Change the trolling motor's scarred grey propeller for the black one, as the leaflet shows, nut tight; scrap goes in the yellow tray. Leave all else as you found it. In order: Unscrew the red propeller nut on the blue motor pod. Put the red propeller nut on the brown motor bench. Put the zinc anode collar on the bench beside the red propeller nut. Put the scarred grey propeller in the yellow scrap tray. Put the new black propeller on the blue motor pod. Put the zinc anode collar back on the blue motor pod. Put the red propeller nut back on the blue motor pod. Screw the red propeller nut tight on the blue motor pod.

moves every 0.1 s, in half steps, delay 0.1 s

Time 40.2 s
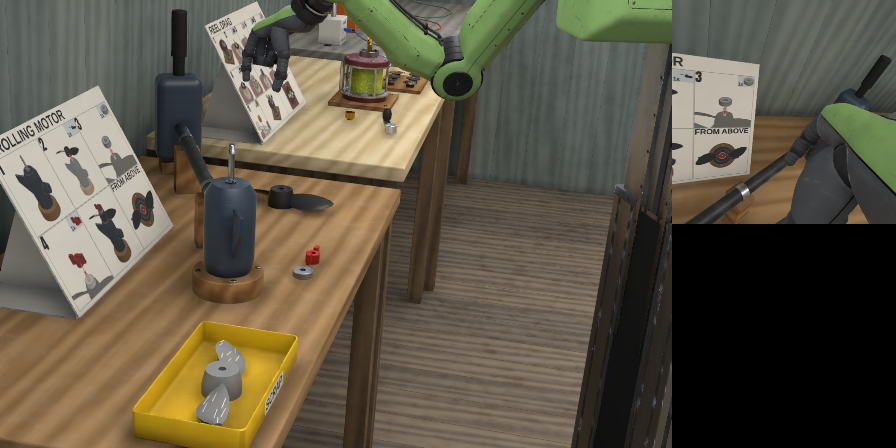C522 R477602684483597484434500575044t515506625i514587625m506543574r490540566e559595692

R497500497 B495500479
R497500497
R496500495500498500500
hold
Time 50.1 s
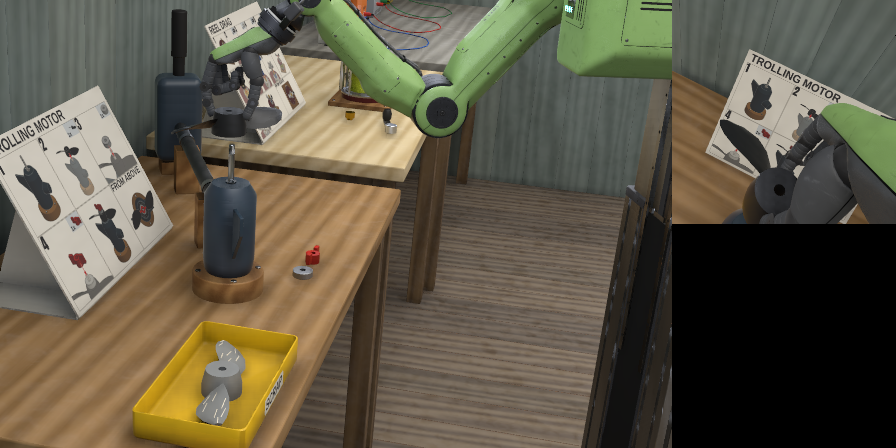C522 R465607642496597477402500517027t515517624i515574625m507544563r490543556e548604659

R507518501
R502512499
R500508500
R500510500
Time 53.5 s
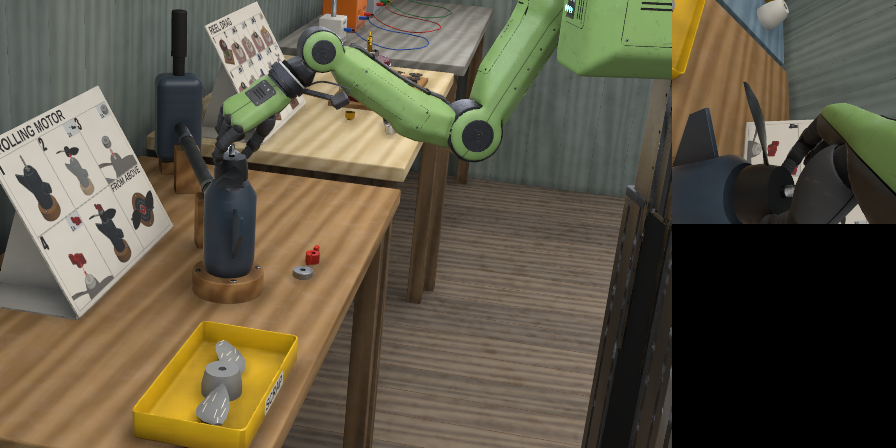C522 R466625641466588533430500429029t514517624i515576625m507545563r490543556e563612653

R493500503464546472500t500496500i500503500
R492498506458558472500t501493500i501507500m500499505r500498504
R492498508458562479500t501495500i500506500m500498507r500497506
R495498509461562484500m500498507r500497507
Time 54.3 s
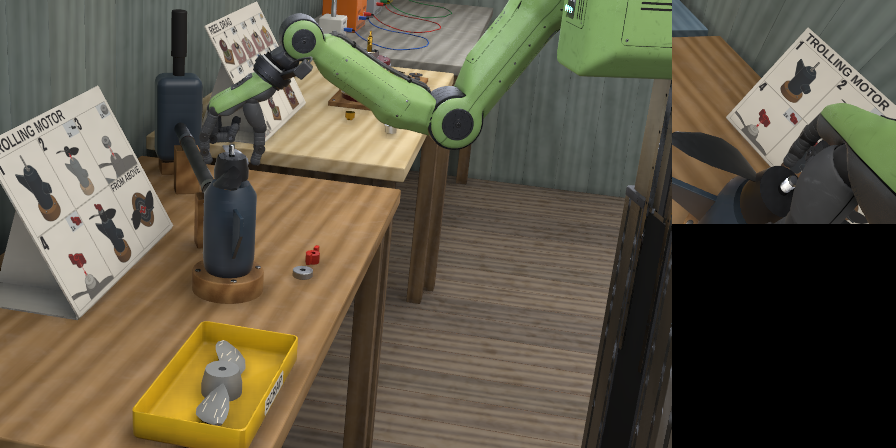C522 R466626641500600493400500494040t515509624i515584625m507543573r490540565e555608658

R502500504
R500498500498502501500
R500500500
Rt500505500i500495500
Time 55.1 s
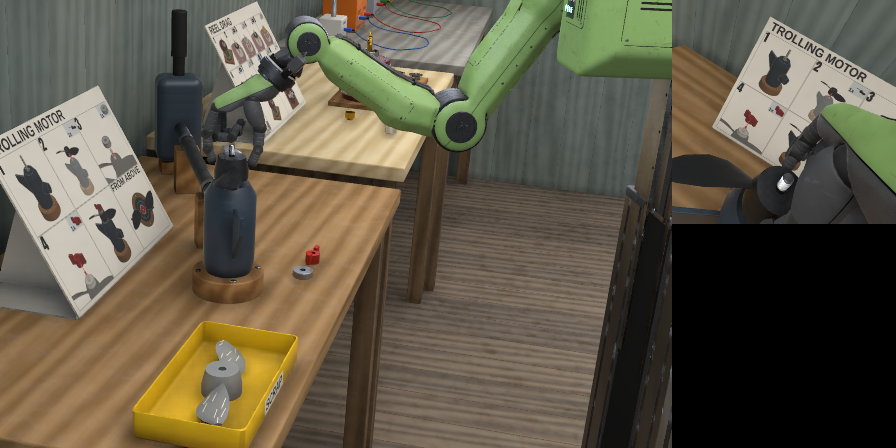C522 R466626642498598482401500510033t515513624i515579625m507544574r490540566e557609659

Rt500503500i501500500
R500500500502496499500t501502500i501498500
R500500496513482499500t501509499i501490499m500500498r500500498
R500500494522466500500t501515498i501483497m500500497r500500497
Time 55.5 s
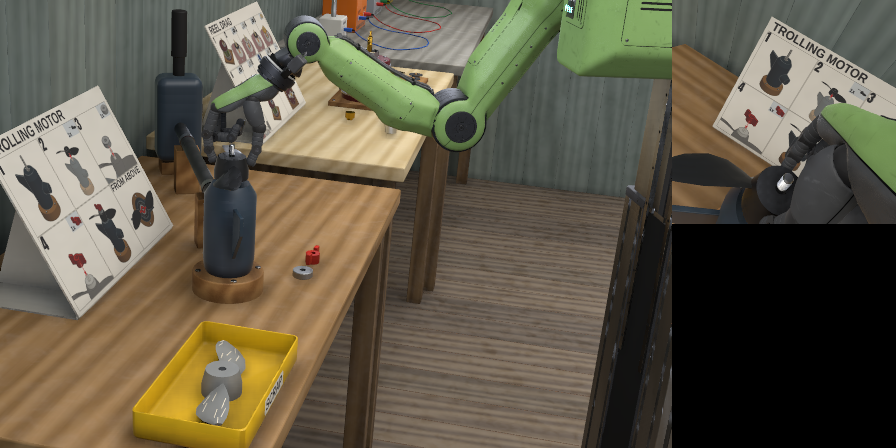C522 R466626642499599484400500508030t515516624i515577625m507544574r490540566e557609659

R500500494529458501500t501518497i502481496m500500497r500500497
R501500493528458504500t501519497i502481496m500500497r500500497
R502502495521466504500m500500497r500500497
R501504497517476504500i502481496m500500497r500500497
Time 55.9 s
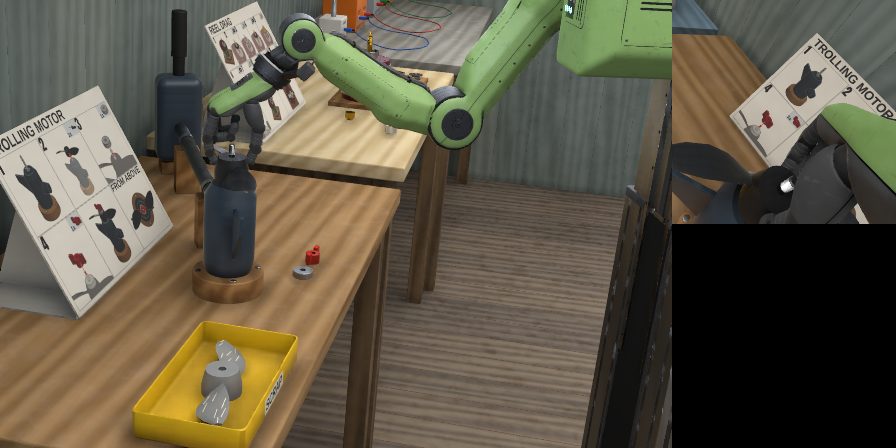C522 R466626641499600503402500479028t515517624i515575625m507544570r490540562e555608657

R501504497512480503500m500500497r500501497
R503502497512482503500
R503500497512482503500m500500497r500501497
R501500497510482504500
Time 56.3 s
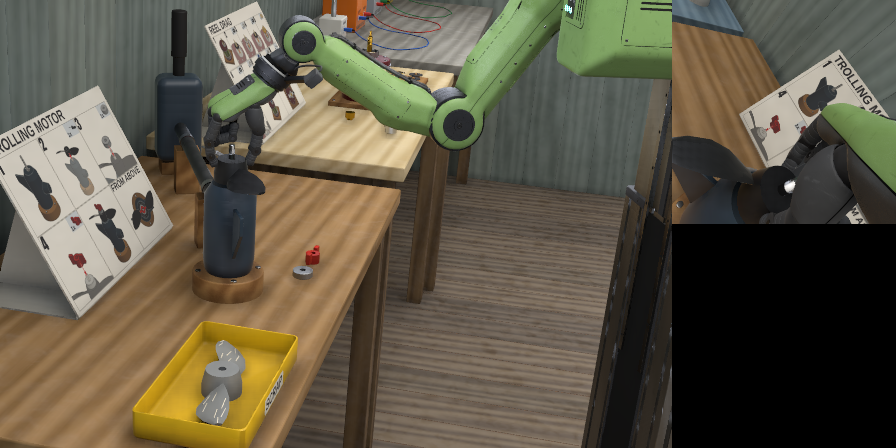C522 R466626641495599512406500465027t515517624i515575625m507544567r490541558e555608656

R502502499505494502500m500500497r500501498
R500506500497504499500
R500506500495506498500
R500504500497504499500t500519496m500501499r500501500
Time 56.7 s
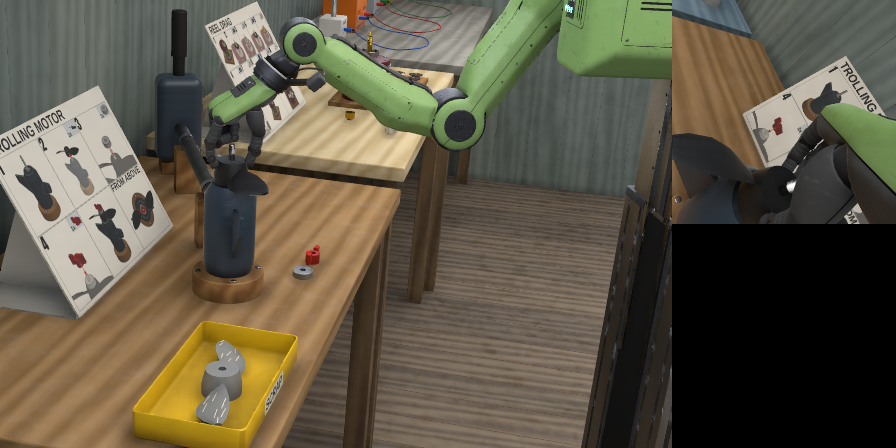C522 R466627641494599514408500462028t515517624i515575625m507544563r490542556e556608655

hold
hold
R501502502t501509499i502490499
R501500502t501500500i500499500m500499500
Rt500498500i500501500
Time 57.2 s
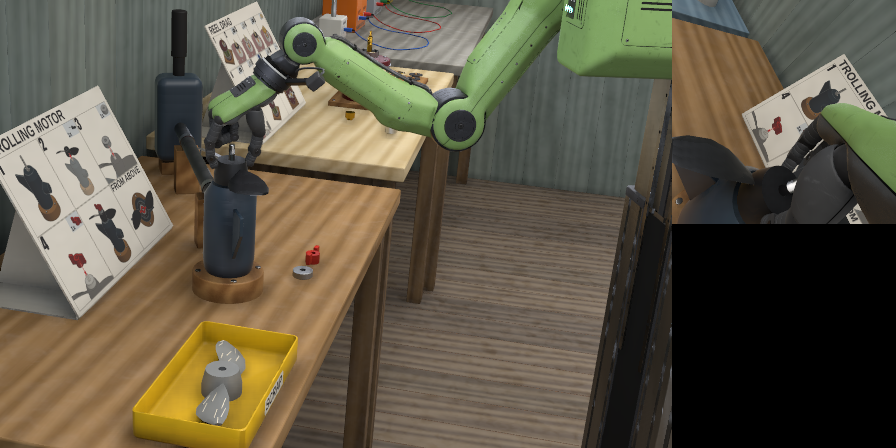C522 R466627641494599513407500463029t514517624i515576625m507545563r490543556e556608656

R500498500t500497500i500502500
R500486500t500497500i500503500
R500466500t500493500i500507500m500500503r500498502
R503440501497504499500t500495500i500506500m500499506r500499505
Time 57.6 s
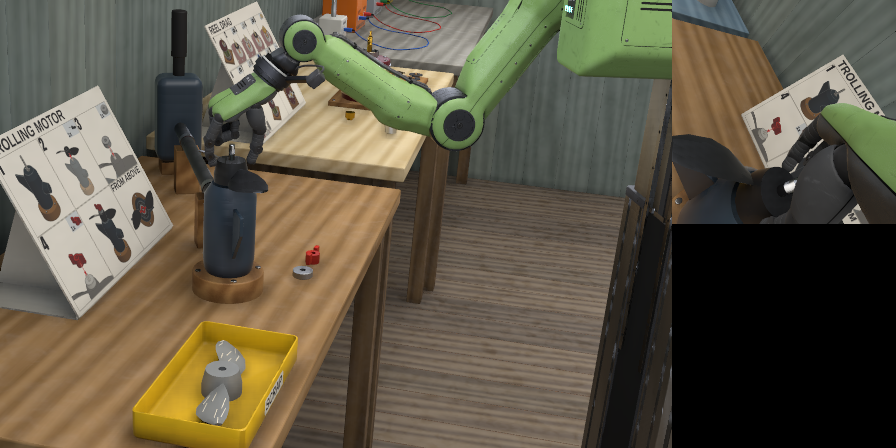C522 R466625641495599513407500463033t514513624i515579625m507544563r490543556e555608656

R509424507493512499500m500500508r500499505
R547442530490522498500m500500506r500499506
R589476551490532496500m500500505r500499505
R613526563490536496500r500499504
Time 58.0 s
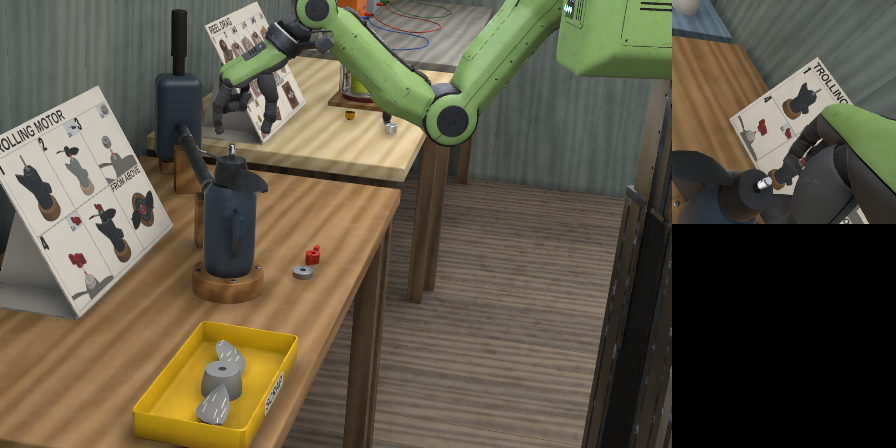C522 R473613645497600509404499473040t514509624i515584625m507543571r490541563e553607657

R614566565490538498500
R598604556490534498500
R578628545490528498500m500500501
R554638529495516498500
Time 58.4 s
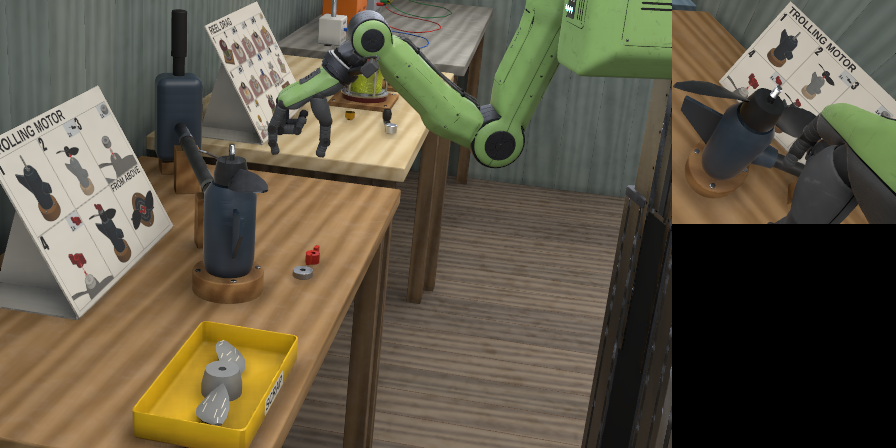C522 R494628657499600501400499499040t514509624i515584625m507543574r490540566e576618668

R534638518
R517622510500498500500
R506602504
R500576500500496500500
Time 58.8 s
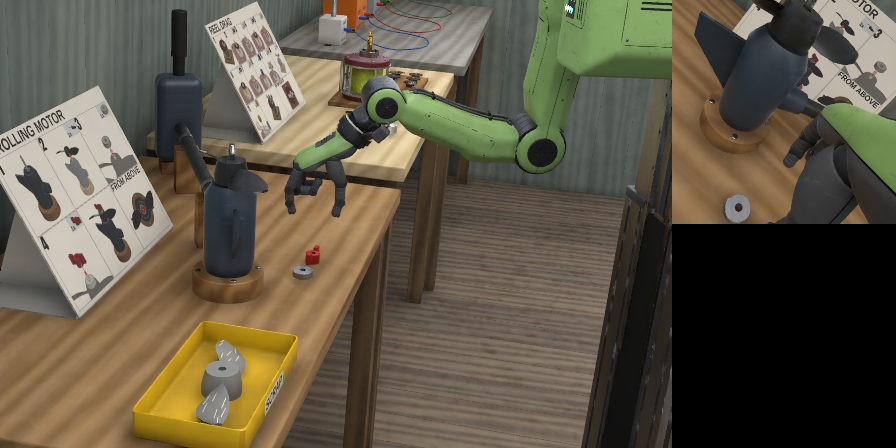C522 R501655660500600500400500502040t514509624i515584625m507543574r490540566e595621674

R500552500
R500526500
R500508500
hold
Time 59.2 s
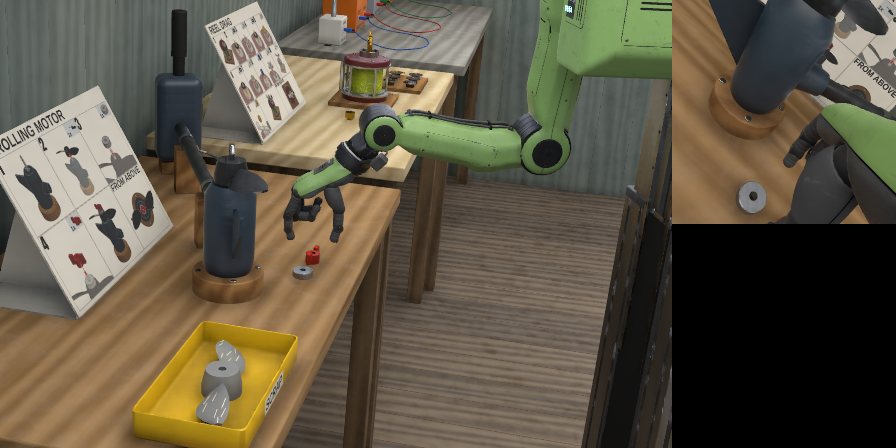C522 R501665660500600500400500501040t514509624i515584625m507543574r490540566e597621673

R500500500
R500504500t500504500i500496500
R492522497500498500500i500495500
R482542494t500504500
R482556493500496500500t501501500
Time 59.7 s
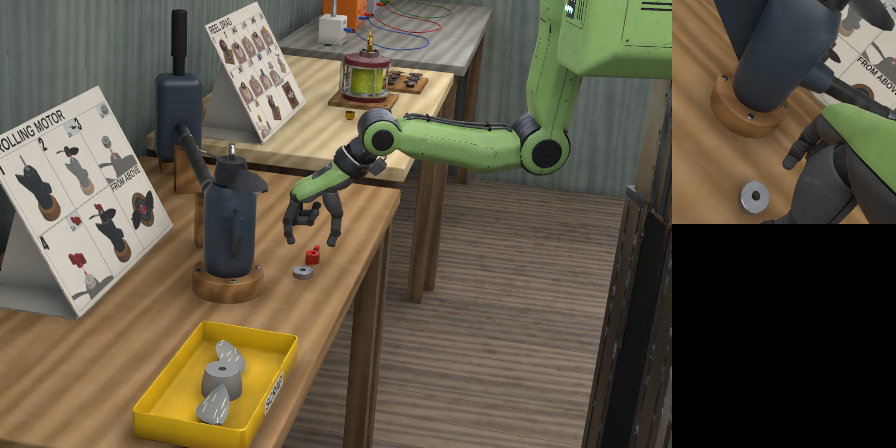C522 R500668660500600500400500500035t515512624i515580625m507543574r490540566e597621673

R487562495t501507499i501492499m500500498r500500499
R495550498t500502500i500497500m500501500r500500501
R497532499i500501500r500500501
R500514500
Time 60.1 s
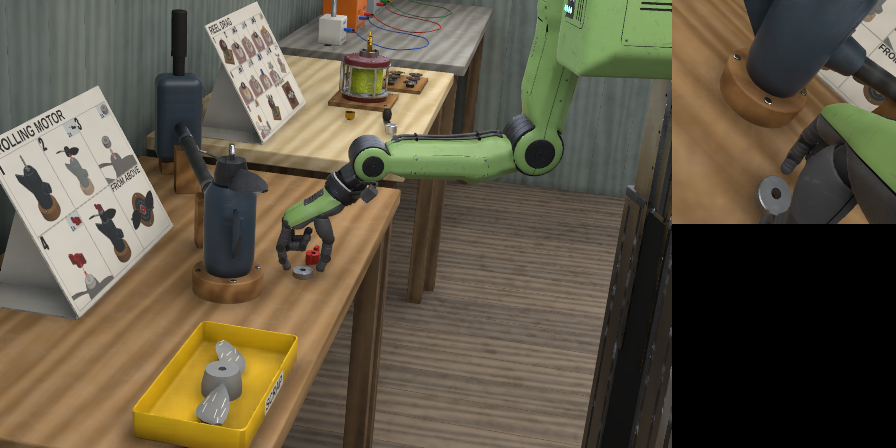C522 R497679659501600500400501499029t515516624i515575625m507544574r490540566e593621671

Rt500499500
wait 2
Rt500509500i500492500
Rt500512500i500488500
Rt500512500i500488500
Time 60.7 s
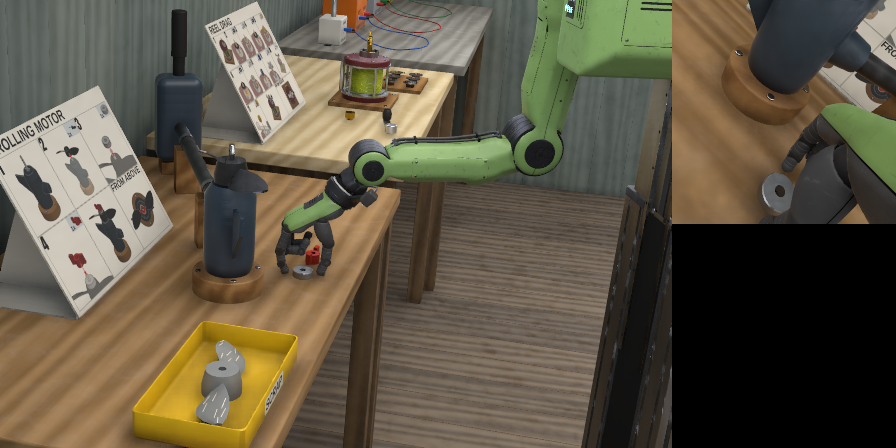C522 R497680659500600500400500499029t515517624i515576625m507544574r490540566e593621671

Rt500501500i500499500
Rt501506498i502494498m500499498r500500498
Rt501513496i502488496m500500497r500500497
Rt501515496i502485496m500500497r500500497
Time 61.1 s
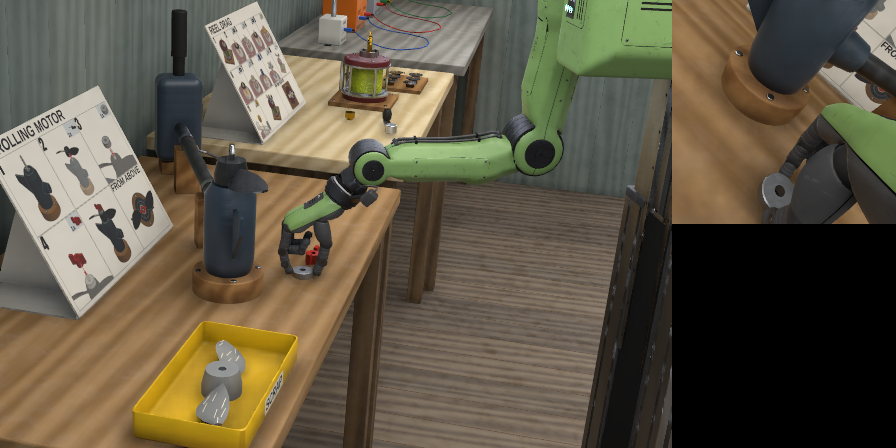C522 R497680659500600500400500499020t515522625i515571626m507544574r490540566e593621671

Rt501516496i501484496m500500497r500500497
Rm500500497r500500497
Rm500500497r500500497
R497492499m500500497r500500497
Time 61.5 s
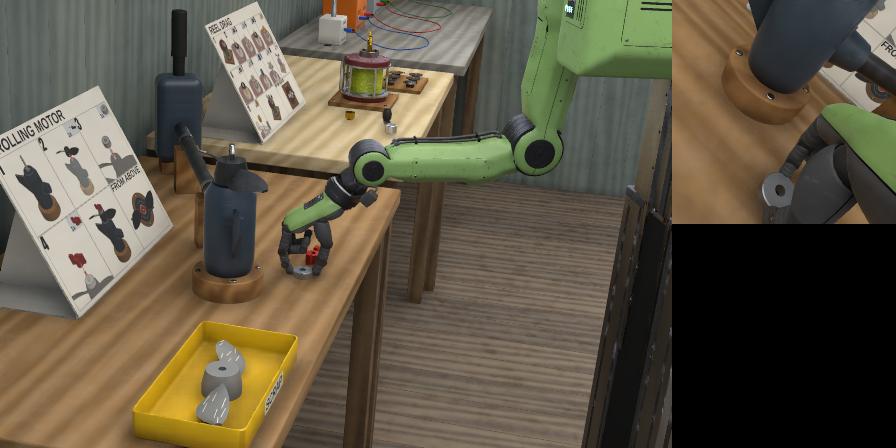C522 R497680659500600500400500499018t515524624i515569625m507544570r490541562e593621671

R499476498
R500454500i503485496m500500497r500501497
R503432501500502500500
R500406500m500500497r500501498
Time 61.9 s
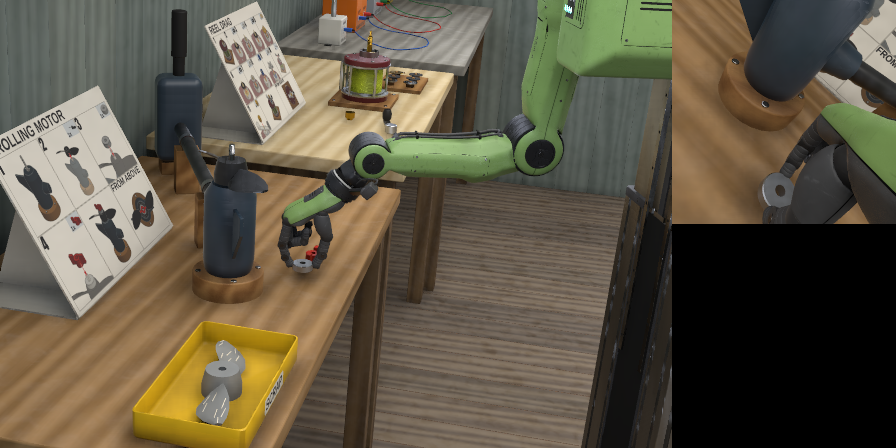C522 R497675659500600500400500499018t515524624i515569625m507544566r490541558e594621671

R500382500500504500500
R497368497m500501498r500501499
R493360494500502500500
R479358487
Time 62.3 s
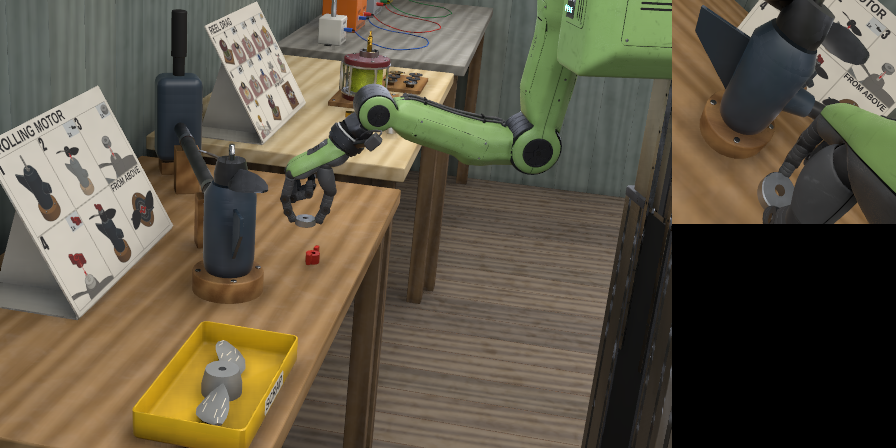C522 R497652659500600500400500501018t515524624i516569625m507544563r490542556e592621672

R465362480499498498500
R448370470499492498500
R431380460499488498500
R415406453500484500500
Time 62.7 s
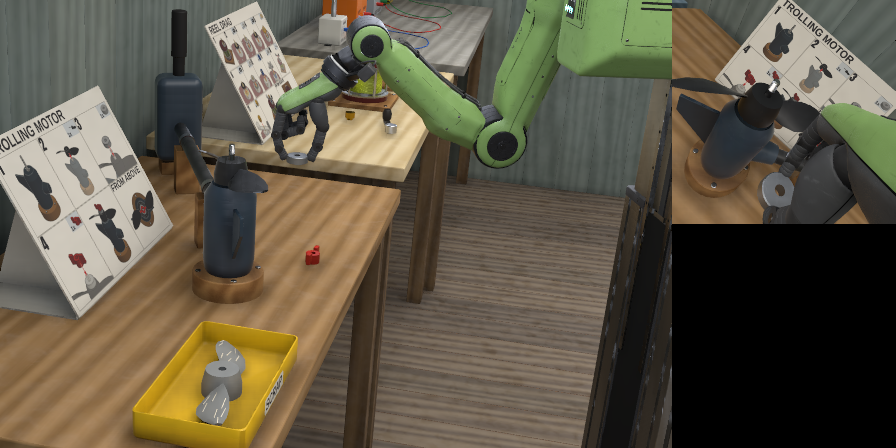C522 R491624655500600500400500500018t515524624i516569625m507545563r490543556e574617668

R404442447500480500500
R409476449500482500500
R427502457500486500500
R454518474
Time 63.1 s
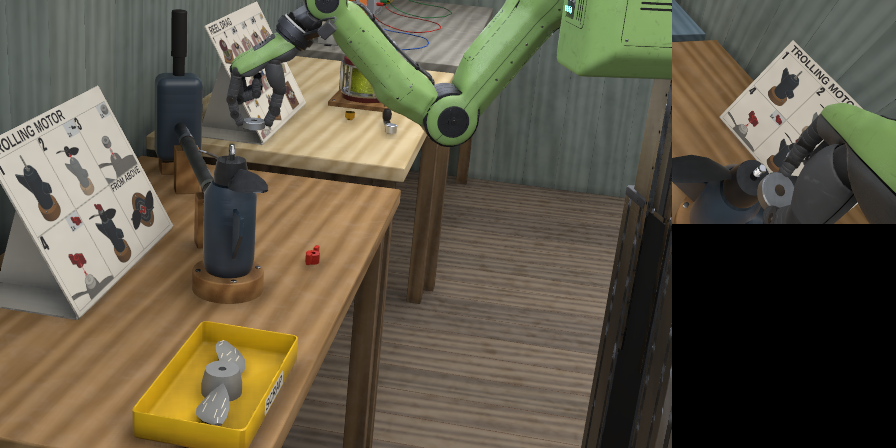C522 R472610645500600500401500487018t515524624i516569625m507545562r490543556e552606659

R480524489
R497520497
R502512499t502516496r500501500
hold
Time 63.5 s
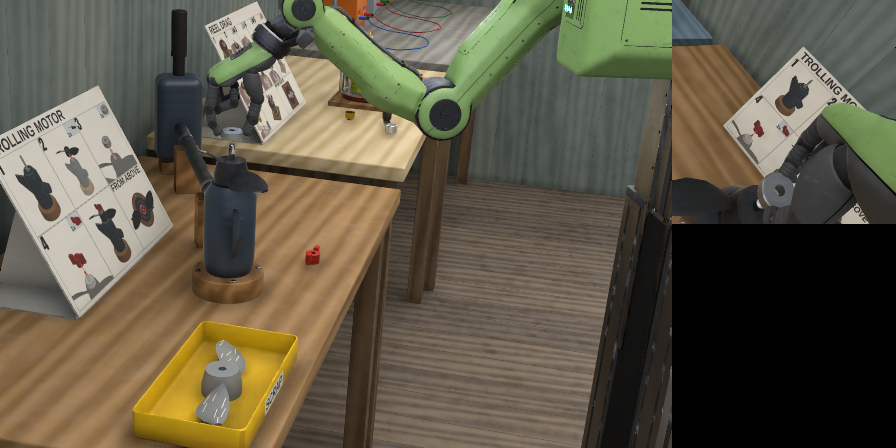C522 R466614642501600500401501484018t515524624i516569625m507545562r490543556e550604656

hold
hold
R500502500
R503506501
R503510501
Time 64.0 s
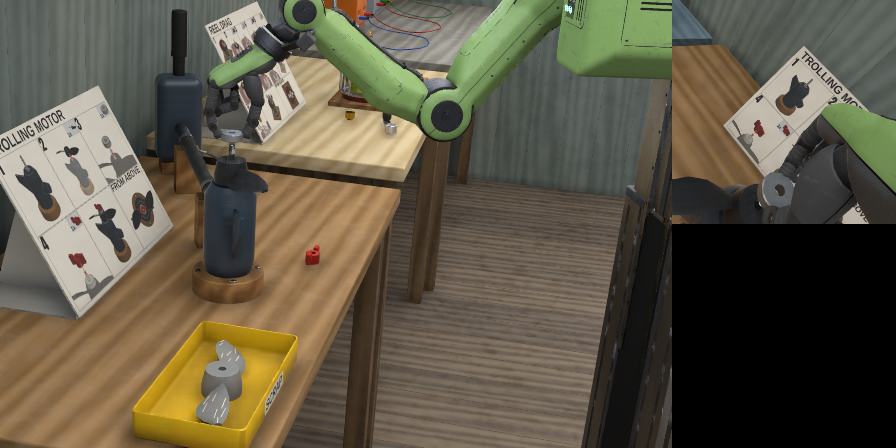C522 R466615642500600500401500484018t515524624i516569625m507545562r490543556e550605657

R501510502
R501512502
R500512500
R500512500
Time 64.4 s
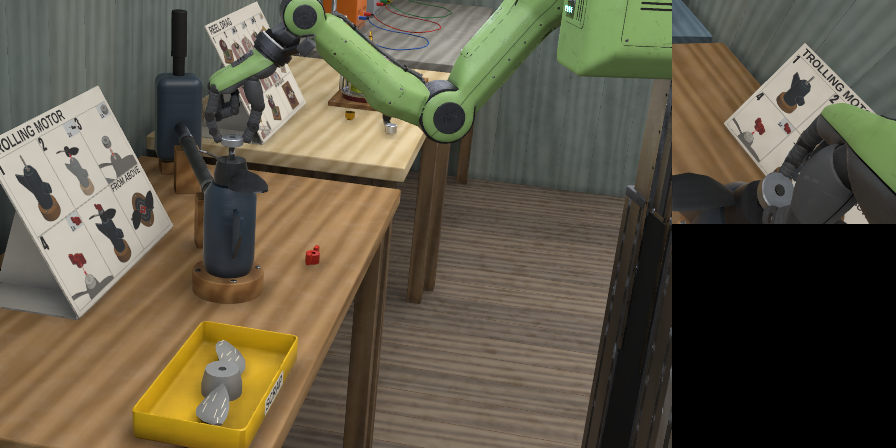C522 R466617642500600500401500484018t515524624i516569625m507545562r490543556e551606657

R500512500
R500512500
R500510500
R500510500
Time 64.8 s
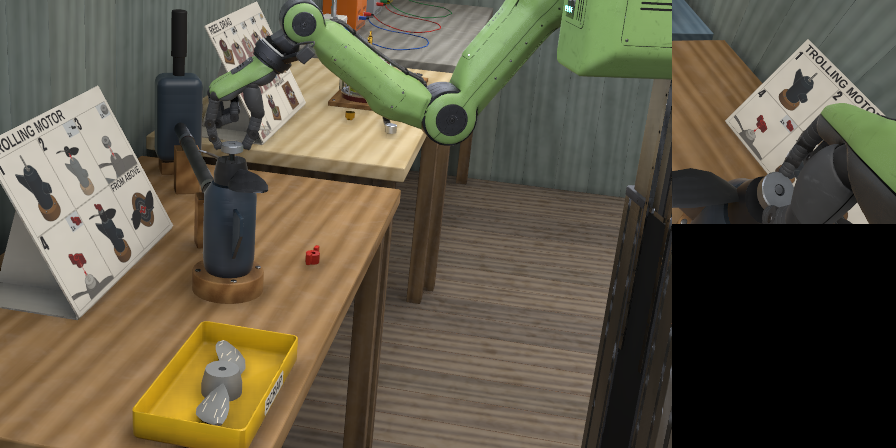C522 R466620642500600500401500484018t515524624i516569625m507545562r490543556e552606657

R502510499
R502512499t503516496
R500512500
R500510500
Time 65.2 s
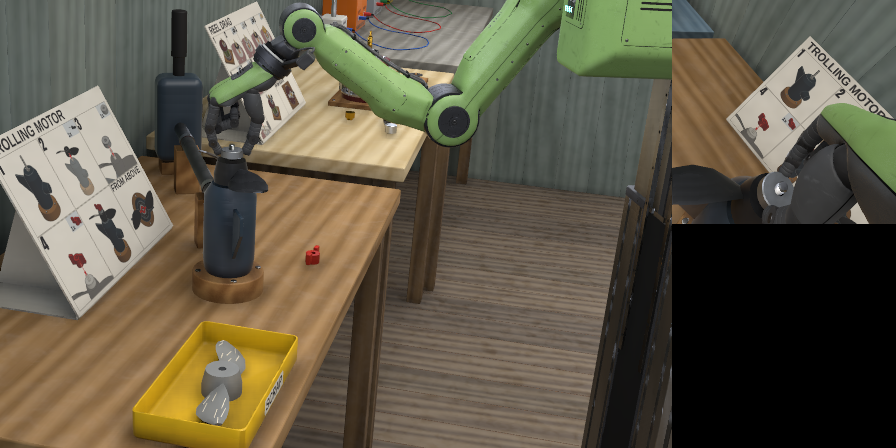C522 R466622642500600500401500484018t516524624i516569625m507545562r490543556e553607657

hold
hold
Rt500509498i500491498
R500500500t500501500i500499500
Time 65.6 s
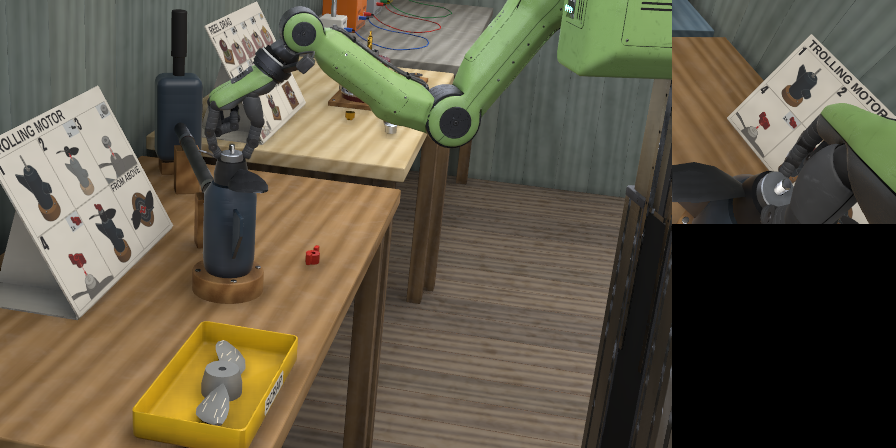C522 R466623642500600500401500484018t517524624i516569625m507545562r490543556e554607657

Rt500499500i500501500
R500496500t500497500i501502500
R500486500t500496500i500503500
R501470502t500493500i500507500m500499502r500499502
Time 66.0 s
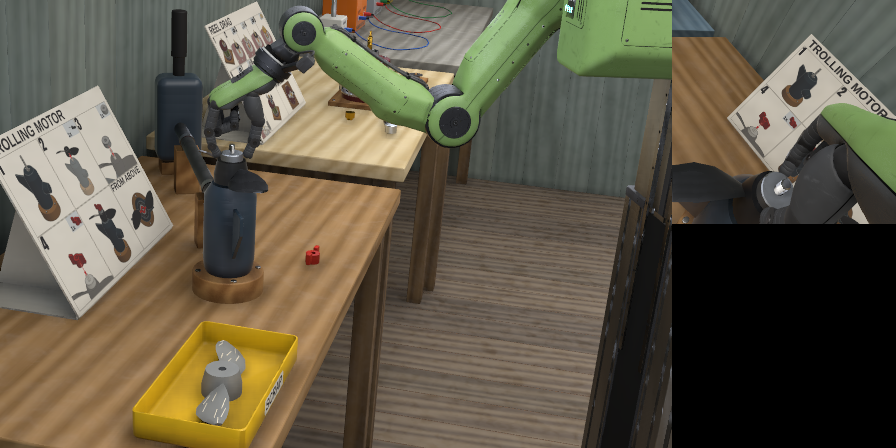C522 R466623642500600500401500484022t517521624i516572625m507545562r490543556e554607657

R507450506500502500500t499492500i500508500m500499506r500498505
R518438516500506500500i500507500m500500507r500497507
R547456543500516500500m500500506r500498506
R576486572500526500500m499500506r500499505
